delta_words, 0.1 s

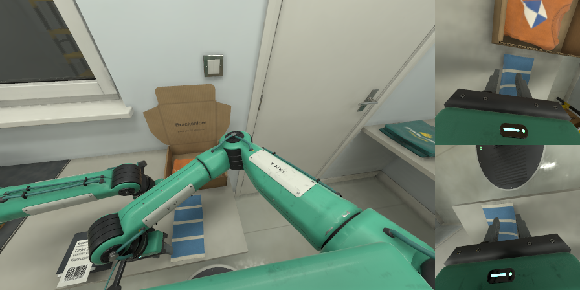R -169 557 102, 29 95 5, -95 30 -13, 36. L -202 556 282, 28 94 21, 94 -31 12, 36. Base. Camera 647, 0 68 73, 100 0 0

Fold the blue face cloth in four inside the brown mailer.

R right 13 up 1 away 2 cw 3 tipleft 2 open 1 L right 2 near 5 tipaway 1 cw 4 tipleft 1 open 2
